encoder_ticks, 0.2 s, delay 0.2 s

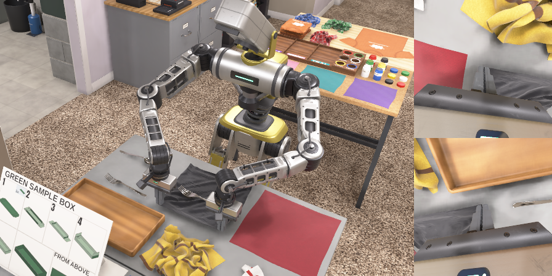R joints 75 15 -89 61 -102 80 -137, 544 -89 852, 1 0 -100, 6 -100 0, 2. L joints 71 27 -82 71 74 -83 47, 531 158 852, 0 0 -100, 6 -100 0, 2. Torso joints 432. Base. Camera 1433 567 1952, -71 -38 -59, -50 86 5
2902,2223,1040,2744,888,2964,491,2,2857,2357,1111,2854,2894,1101,2579,2,432,0,0,2048

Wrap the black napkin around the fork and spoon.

2924,2295,1036,2913,849,2963,594,0,2874,2429,1102,3015,2861,1114,2674,0,433,0,0,2048
